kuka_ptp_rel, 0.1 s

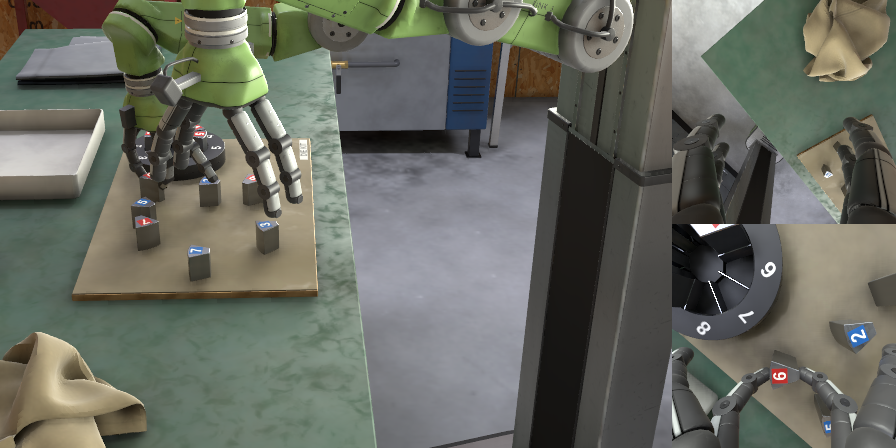R joints 7 20 21 55 132 125 5, 560 -275 53, -9 -5 -99, -54 84 0, 126, tips 18 -98 131, 18 104 128, -18 23 148, -18 -23 148. L joints 12 13 84 18 116 153 -127, 565 300 301, 0 0 -100, 64 -77 0, 126, tips 18 74 147, 18 -74 147, -18 -74 147, -18 74 147. Torso joints 842. Base. Camera 737 1212 739, -27 -84 -47, -95 30 1

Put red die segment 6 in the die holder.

R: PTP_REL {A1 -0.04, A2 -1.16, A3 2.55, A4 0.43, A5 -2.23, A6 2.71, A7 -4.57}
L: PTP_REL {A1 0.02, A2 -0.09, A3 0.09, A4 0.01, A5 -0.01, A6 0.02, A7 -0.03}
